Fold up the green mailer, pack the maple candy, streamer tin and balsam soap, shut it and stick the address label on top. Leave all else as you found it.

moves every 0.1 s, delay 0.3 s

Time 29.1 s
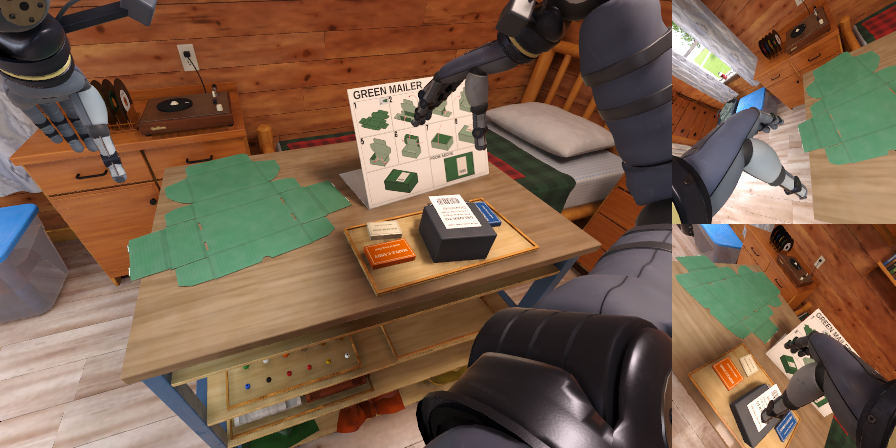C541 R542554365500600500435500576096t515488623i521606624m504606625r487607622l472604602e604562315 L420552340500600500565500424096t515512623i521394624m504394625r487393622l472396602e401522250 E460541

hold
R500497500 L500497500
R500490500e500491500 L500491500e500491500
R500482500e500482500 L500482499e500482500
R500476499e499477501 L500475499e500477500
R500473499e499476502 L500473499e501476500
R500474500e499475501 L500474500e501476500
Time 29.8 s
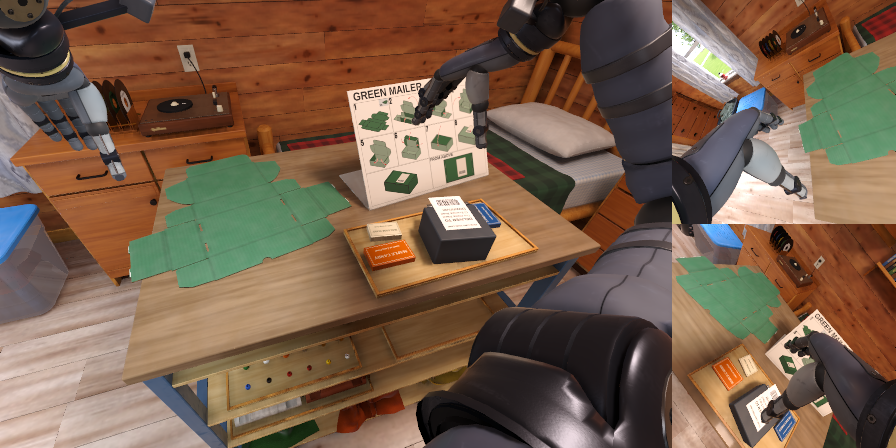C541 R542553365500600500435500576096t515488623i521606624m504606625r487607622l472604602e604563315 L420552340500600500565500424096t515512623i521394624m504394625r487393622l472396602e401523249 E460541

R500478500e500477500 L500478500e500477500
R500481500e501480498 L500481500e499479500
R500487499e502484497 L500487500e498484500
hold
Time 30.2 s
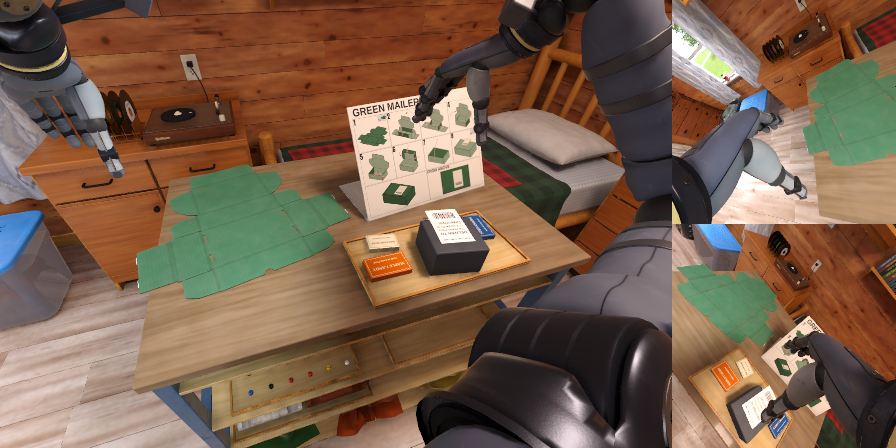C541 R543552365500600500435500576096t515488623i521606624m504606625r487607622l472604602e603563316 L420550340500600500565500424096t515512623i521394624m504394625r487393622l472396602e402523250 E460541

R500499500
hold
hold
hold
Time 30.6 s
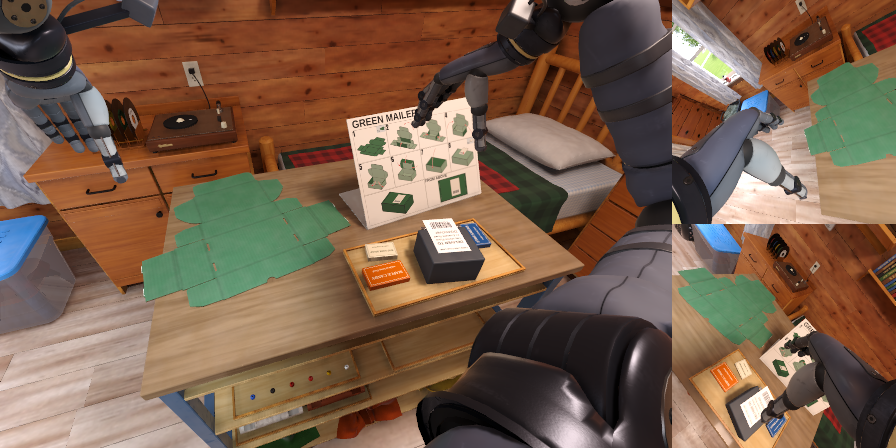C541 R543554365500600500435500576096t515488623i521606624m504606625r487607622l472604602e604562315 L420552340500600500565500424096t515512623i521394624m504394625r487393622l472396602e401522250 E460541

B503500498
B513500491
B529499479
B543499469
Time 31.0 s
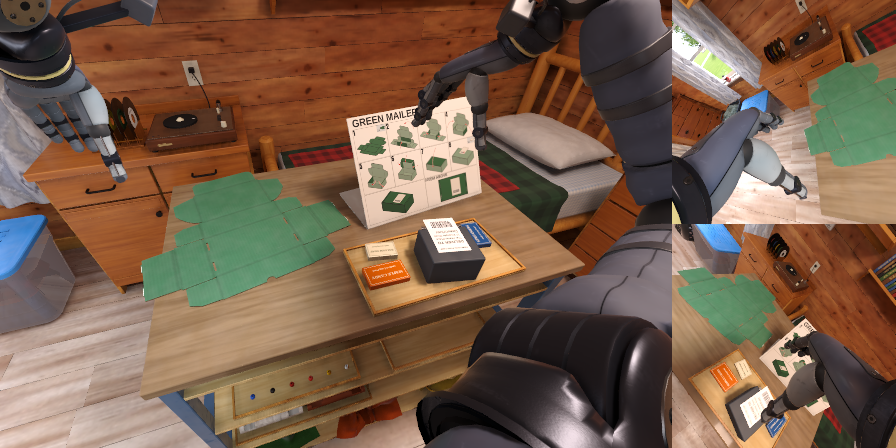C541 R543554365500600500435500576096t515488623i521606624m504606625r487607622l472604602e604562315 L420552340500600500565500424096t515512623i521394624m504394625r487393622l472396602e401522250 E460541

R497503506 B551498465
B550499466
B542499471
B527499481
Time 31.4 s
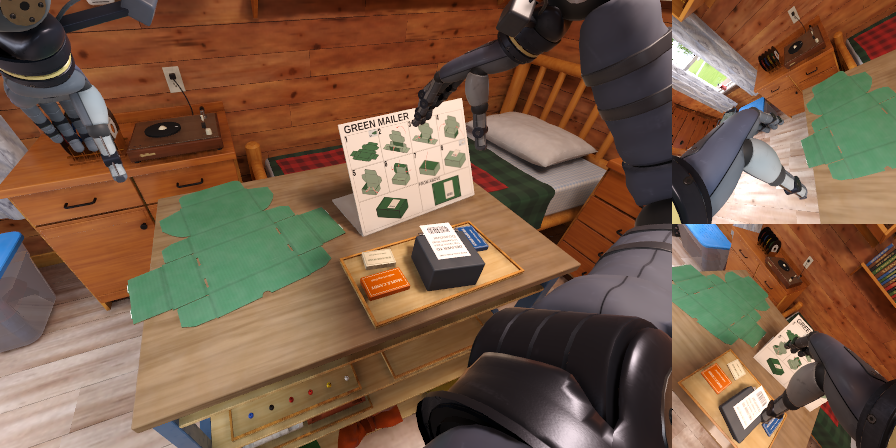C541 R542554365500600500435500576096t515488623i521606624m504606625r487607622l472604602e604562315 L420552340500600500565500424096t515512623i521394624m504394625r487393622l472396602e402522247 E460541

hold
hold
L501497495
R499499499
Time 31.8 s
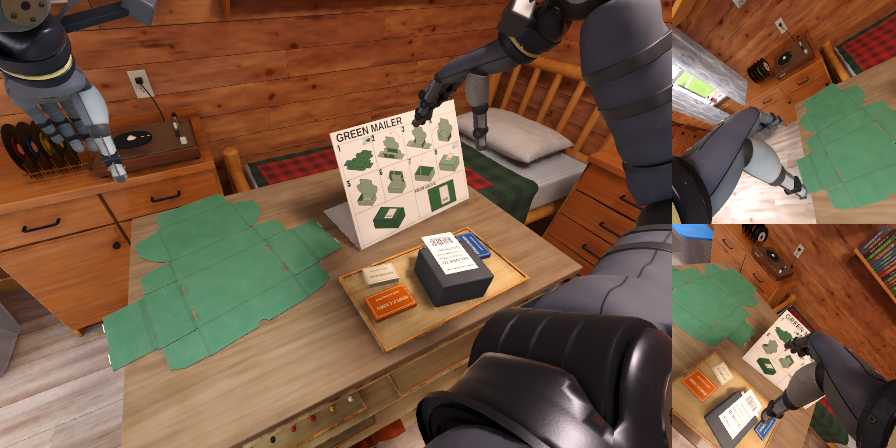C542 R543554364500600499435501576096t515488623i521606624m504606625r487607622l472604602e605562313 L420553340500600499565499424096t515512623i521394624m504394625r487393622l472396602e402522248 E460541

hold
hold
hold
hold
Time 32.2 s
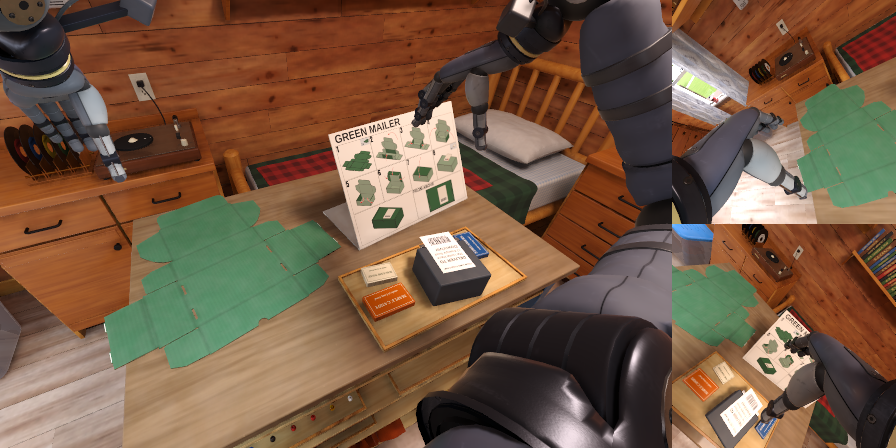C541 R543554365500600500435500576096t515488623i521606624m504606625r487607622l472604602e604562315 L419552340500600500565500424096t515512623i521394624m504394625r487393622l472396602e401522250 E460541

hold
hold
hold
E512502
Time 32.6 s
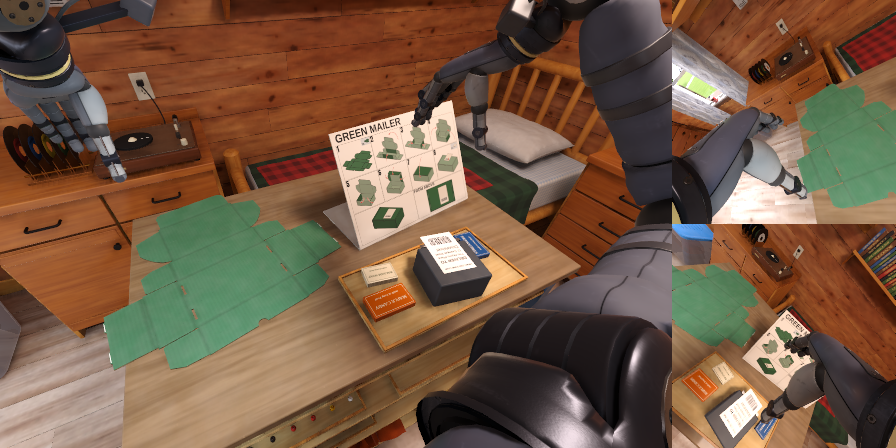C541 R542554365500600500435500576096t515488623i521606624m504606625r487607622l472604602e604562315 L419552340500600500565500424096t515512623i521394624m504394625r487393622l472396602e401522250 E460541

E539507
E570512
E592516
E594516
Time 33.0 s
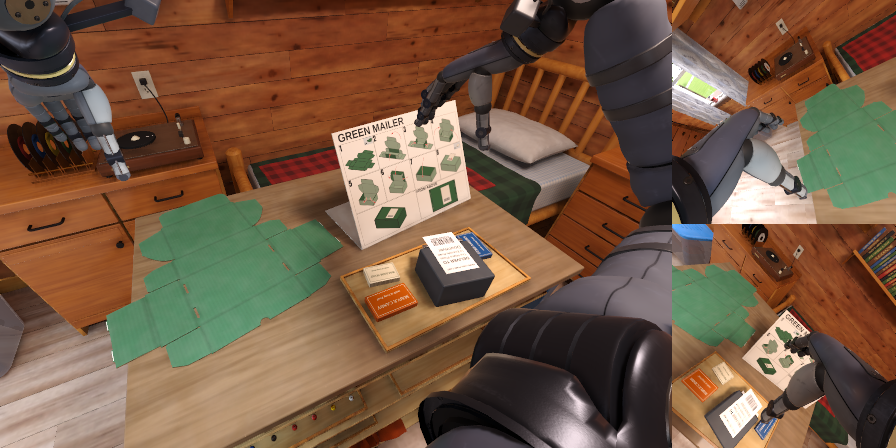C541 R544554364500600500436500577096t515488623i521606624m504606625r487607622l472604602e605562314 L420552341500600500564500423096t515512623i521394624m504394625r487393622l472396602e401522250 E460541

E573512
hold
hold
hold
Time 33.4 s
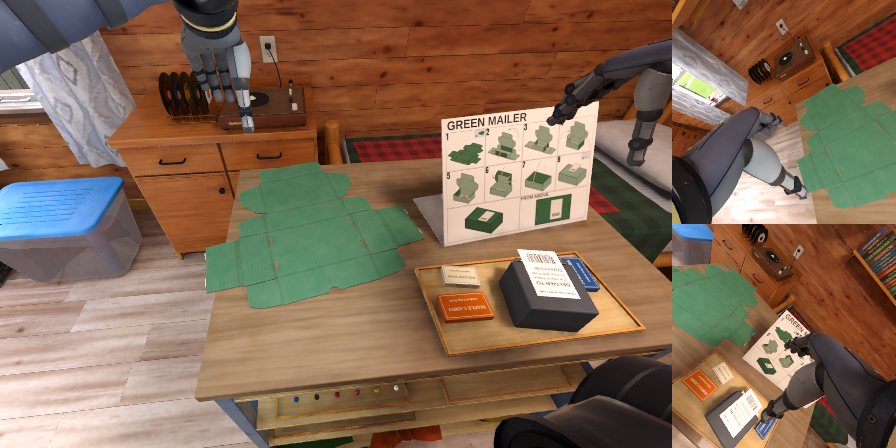C545 R591552339500600500468500595096t515488623i521606624m504606625r487607622l472604602e629561269 L467550362500600500532500405096t515512623i521394624m504394625r487393622l472396602e417521285 E482545

hold
hold
hold
hold
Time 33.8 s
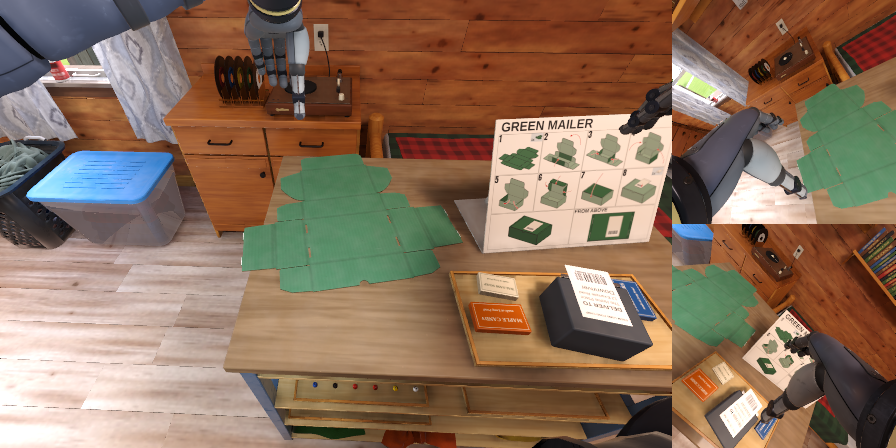C546 R602552329500600500478500598096t515488623i521606624m504606625r487607622l472604602e633560256 L481550364500600500522500402096t515512623i521394624m504394625r487393622l472396602e423520293 E487546

L500500500
L503502500500500498500
L507506499499500495500
L512509498498500491500e497506502
L517512498497500487500e496507502
L523515497496500483500e496510503
L528517495494499479500e495514504
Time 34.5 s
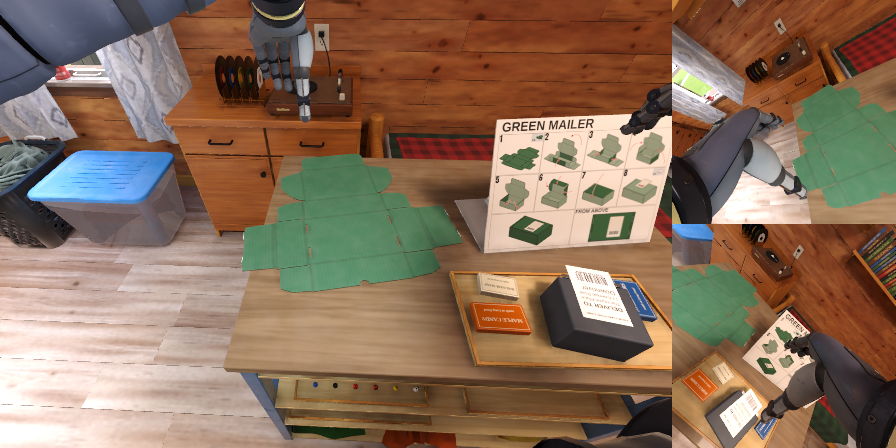C546 R602552329500600500478500598096t515488623i521606624m504606625r487607622l472604602e633560256 L484552364505600499522498402096t515512623i521394624m504394625r487393622l472396602e423521293 E488546

L533516492492498475500e494516504
L537515490490496471500e492519504
L539513488487494467500e492522505
L539509486484493464500e491524505
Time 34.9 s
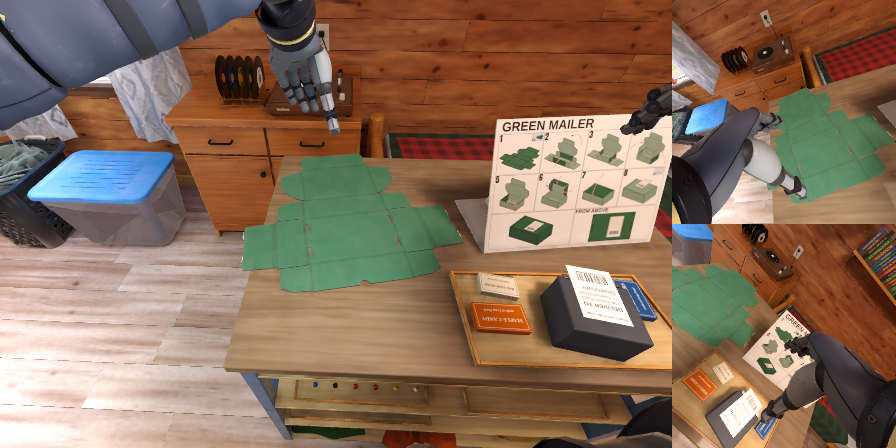C546 R602552329500600500478500598096t515488623i521606624m504606625r487607622l472604602e633560256 L493557362527596494521488403096t515512623i521394624m504394625r487393622l472396602e421525294 E488546

L538503485480491462500e491525504
L537497485476489460500e491527503
L534489488473487458500e491529502
L529481492472486457500e491529501
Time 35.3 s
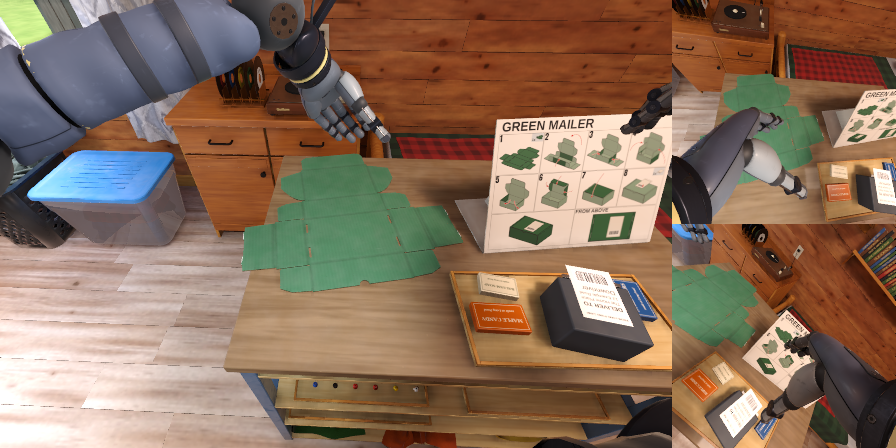C546 R602552329500600500478500598096t515488623i521606624m504606625r487607622l472604602e633560256 L514562356573566480515457411096t515512623i521394624m504394625r487393622l472396602e418534296 E488546

L523475496469486457500e494529501
L515473502466485457500e495529500
L505474508462485456500e495530499
L496476514459485455500e495528498
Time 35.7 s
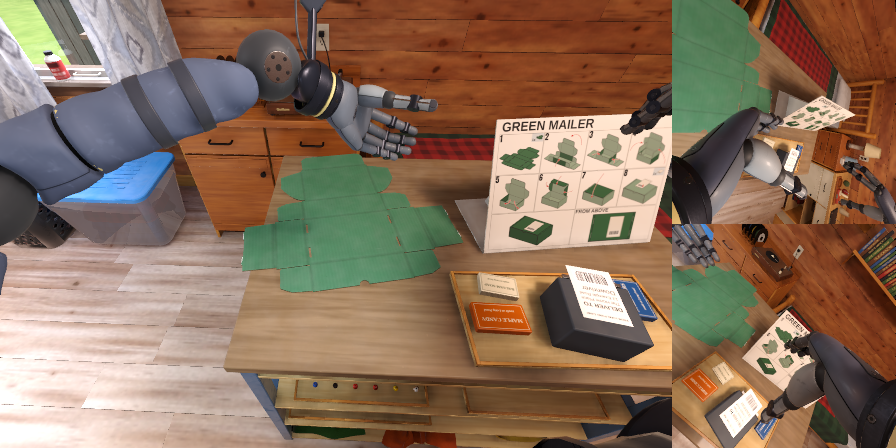C546 R602552329500600500478500598096t515488623i521606624m504606625r487607622l472604602e633560256 L529554352599504483492423436096t515512623i521394624m504394625r487393622l472396602e415546297 E488546

L493477518457486456500e500525499
L493481520455487456500
L491487521454489455500
L487498521454489455500e510524500
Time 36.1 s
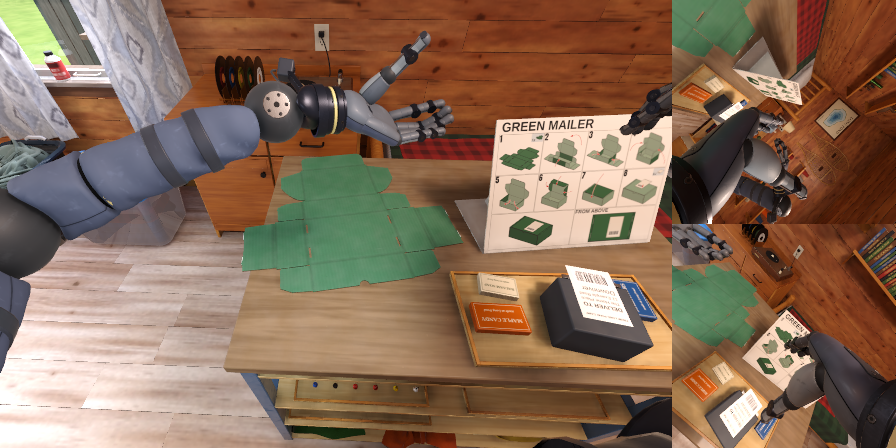C546 R602552329500600500478500598096t515488623i521606624m504606625r487607622l472604602e633560256 L529540357580444521448418477096t515512623i521394624m504394625r487393622l472396602e413557297 E487546

L483509522454490456500e510520500
L481519520454490456500e509519499
L480530518455489456500e511520499
L482538513456488457500e512518499
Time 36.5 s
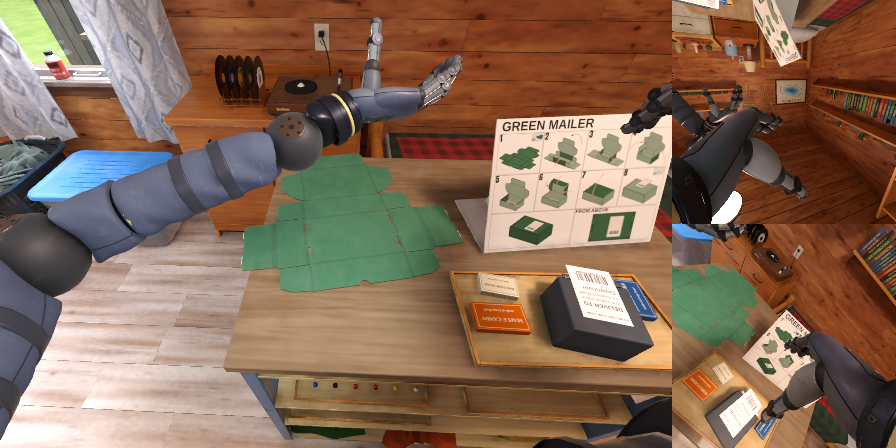C546 R602552329500600500478500598096t515488623i521606624m504606625r487607622l472604602e633560256 L523536369530439574407463508096t515512623i521394624m504394625r487393622l472396602e416566297 E487546

L483544507458487458500e511519498
L485548500459486460500e512518498
L487552494461485463500e510517497
L489552488464483466500e510516497
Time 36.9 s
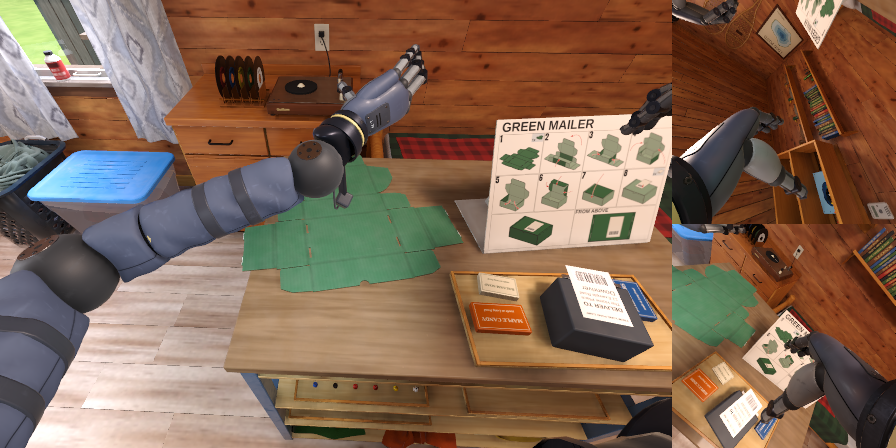C546 R602552329500600500478500598096t515488623i521606624m504606625r487607622l472604602e633560256 L513552377492493599405529494096t515512623i521394624m504394625r487393622l472396602e421574297 E488546

L491551482467482469500e510515497
L492548478469481473500e510514497
L493545475471481476500e509512497
L495541472473481479500e509511497
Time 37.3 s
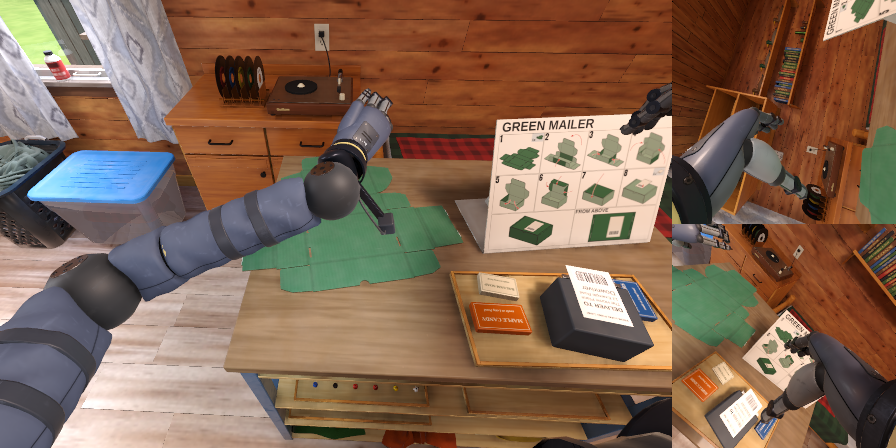C546 R602552329500600500478500598096t515488623i521606624m504606625r487607622l472604602e633560256 L508576373483554583437558449096t515512623i521394624m504394625r487393622l472396602e425581296 E488546

L495536471475482483500e509510497
L495531471478483486500e508509497
L496526472481483489500e508508497
L496522474484485492500e508507497
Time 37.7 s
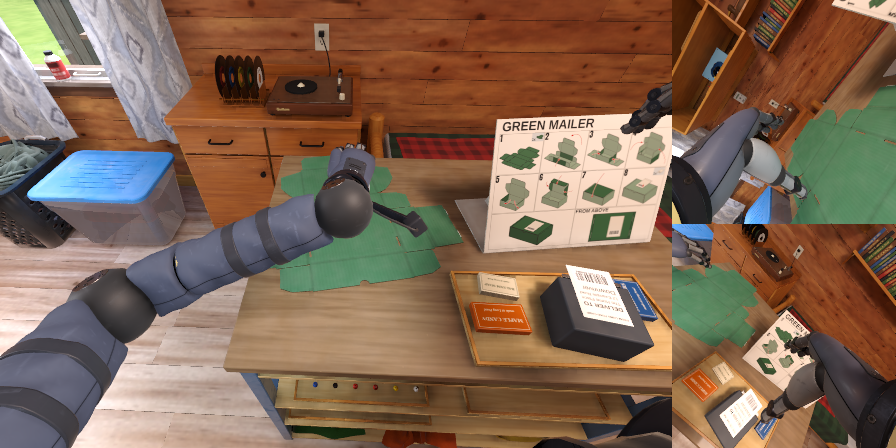C546 R602552329500600500478500598096t515488623i521606624m504606625r487607622l472604602e633560256 L505596361490586549475545415096t515512623i521394624m504394625r487393622l472396602e428587294 E488546

L497518476486487494500e506506498
L497514479488489495500e505505498
L497511483491491497500e504505498
L497508488493493498500e503503499
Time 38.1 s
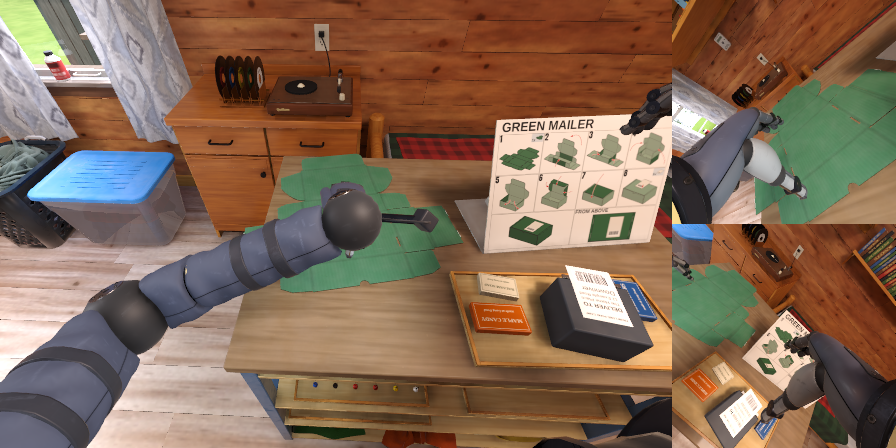C546 R602552329500600500478500598096t515488623i521606624m504606625r487607622l472604602e633560256 L503608348496597523502523403096t515512623i521394624m504394625r487393622l472396602e431592293 E488546

L498505491495495499500e502502500
L499502495
hold
L500500500
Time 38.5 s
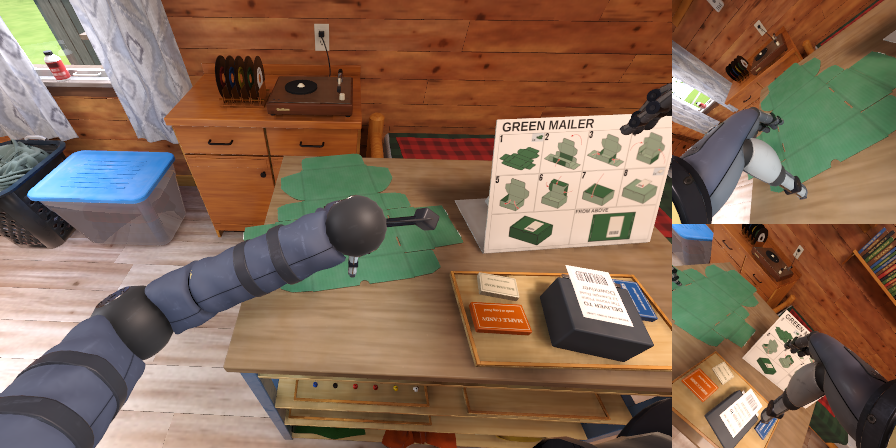C546 R602552329500600500478500598096t515488623i521606624m504606625r487607622l472604602e633560256 L502612341499599510515510402096t515512623i521394624m504394625r487393622l472396602e432593292 E488546

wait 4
R500502500
R501504500499499501500
R502505501499498501500
R502507501499498502500e499507501
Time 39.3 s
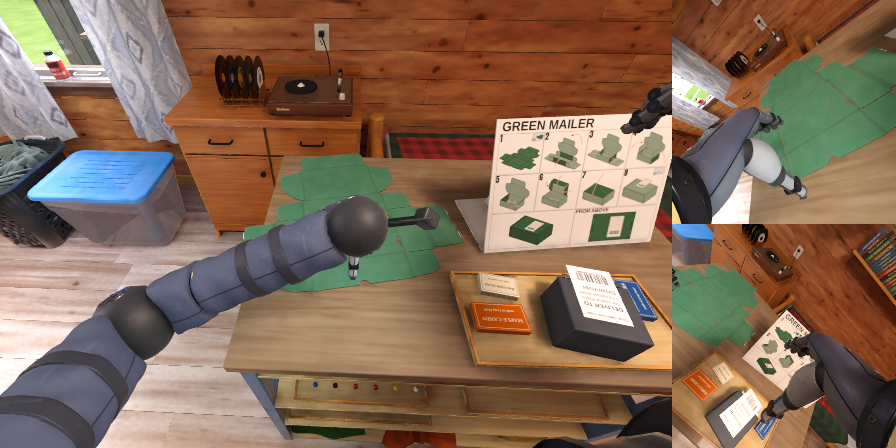C546 R602552329500600500478500598096t515488623i521606624m504606625r487607622l472604602e633560256 L502613340498600509516509402096t515512623i521394624m504394625r487393622l472396602e433593292 E488546

R502509501499497502500e499509500
R502510502499496503500e499509500
R502512503498496503500e499510500
R500514504498495503500e498512503
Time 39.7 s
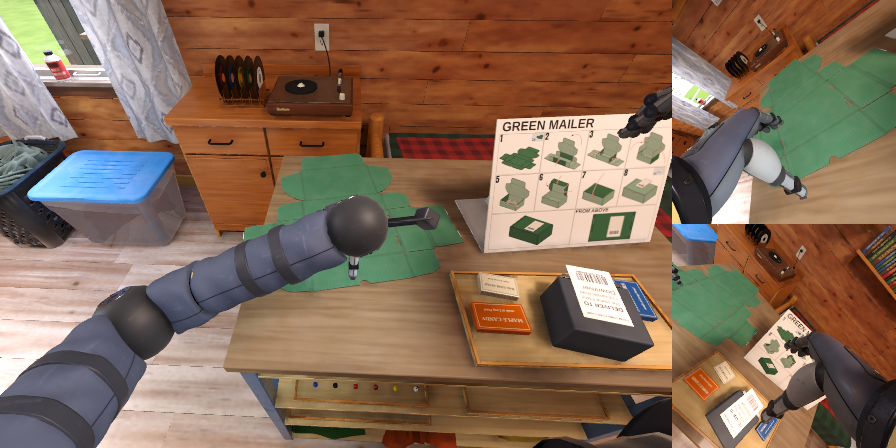C546 R602554329498600499476501597096t515488623i521606624m504606625r487607622l472604602e633562256 L502612340498600509516509402096t515512623i521394624m504394625r487393622l472396602e433593292 E488546

R499515505499494504500e497514504
R497517506499493505500e497516503
R495518507499492505500e496515506
R493519508499491505500e495516508
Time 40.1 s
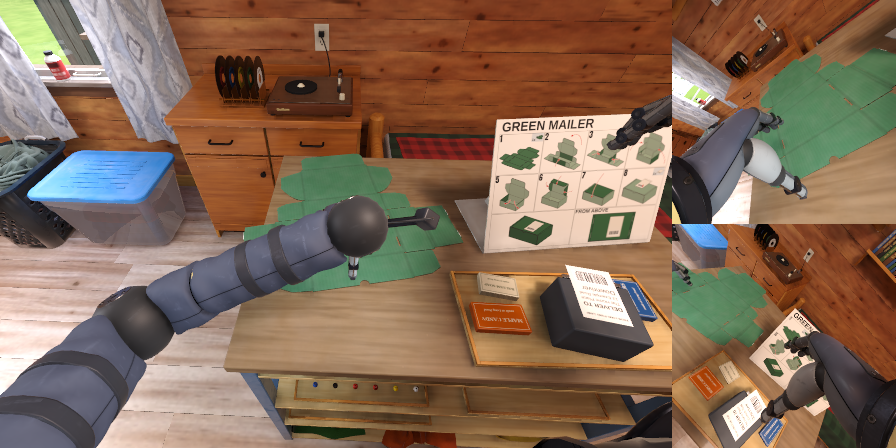C546 R603559330494600496470502595096t515488623i521606624m504606625r487607622l472604602e632566256 L502613340498600509516509402096t515512623i521394624m504394625r487393622l472396602e433594292 E488546

R489519510500490505500e494517510
R486519512500489505500e493517513
R482518513500488505500e492516516
R479517514500487506500e491515518
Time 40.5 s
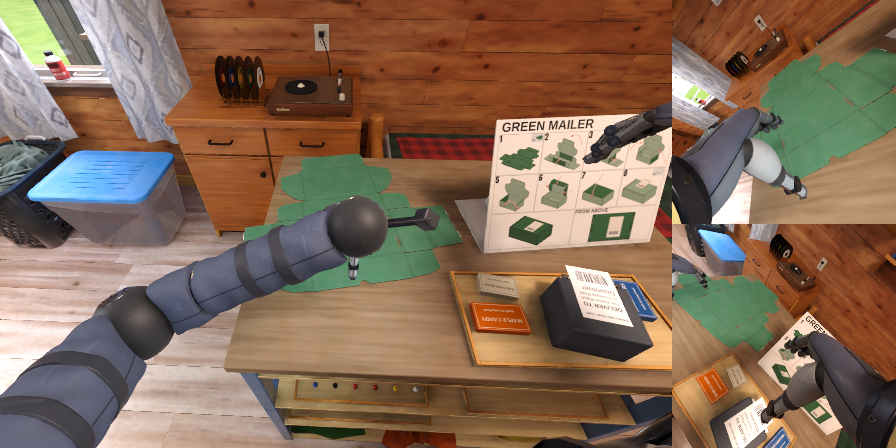C546 R601566333488599494461501592096t515488623i521606624m504606625r487607622l472604602e630573259 L502613340498600509516509402096t515512623i521394624m504394625r487393622l472396602e433594292 E488546

R475516515501486506500e490515518
R471514516502486505500e488513522
R468512517503485504500e487511524
R466510516503484503500e486509526
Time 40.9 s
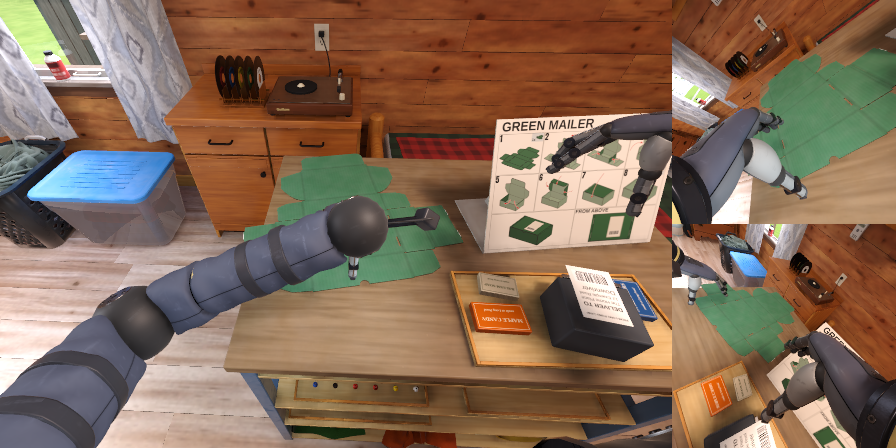C546 R593575338481598490443497582096t515488623i521606624m504606625r487607622l472604602e627579265 L502613340498600509516509402096t515512623i521394624m504394625r487393622l472396602e433594292 E488546

R464508516503484503500e486506526
R463505515504484502500e486503526
R462502514505484501500e485500527
R462500513505484500500e485496527
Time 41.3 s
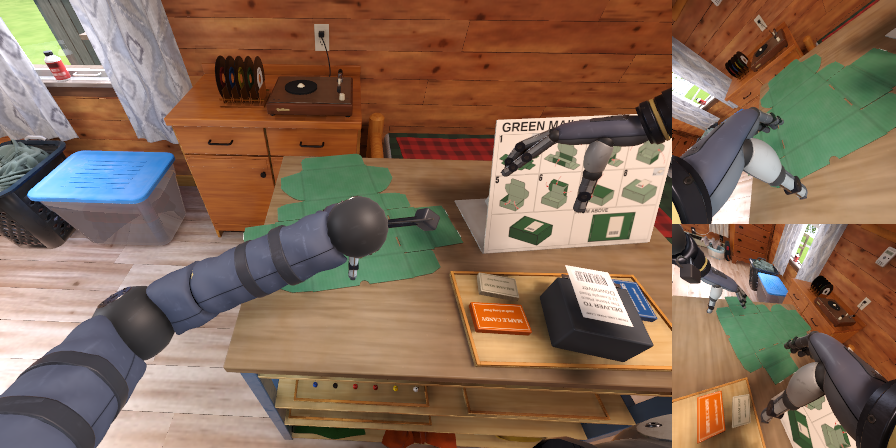C546 R580580345478597488427491567096t515488623i521606624m504606625r487607622l472604602e622584275 L502613340498600509516509402096t515512623i521394624m504394625r487393622l472396602e433594292 E488546

R463499512505484500500e486493526
R465497510505485499500e487491524
R467496508505486498500e487490522
R469495507505487498500e487488521
